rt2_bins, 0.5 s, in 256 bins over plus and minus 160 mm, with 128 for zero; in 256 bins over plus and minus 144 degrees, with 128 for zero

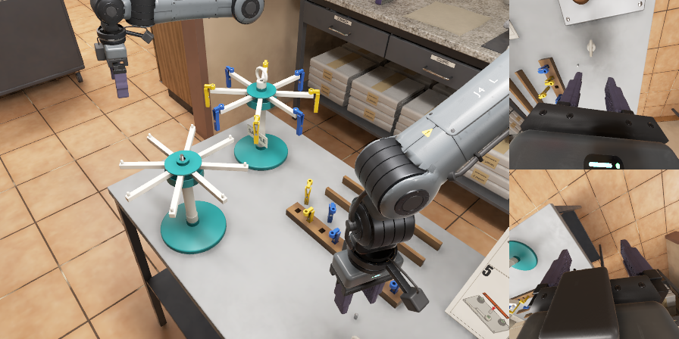R 608 -210 1024, 9 0 -100, 0 -100 0, 94. L 351 565 972, -1 0 -100, 100 -6 -1, 44. Base. Camera 643 820 1594, -28 -68 -68, -92 39 0

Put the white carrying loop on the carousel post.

0 128 128 128 128 128 128 0 117 151 65 128 128 136 136 128 128 128
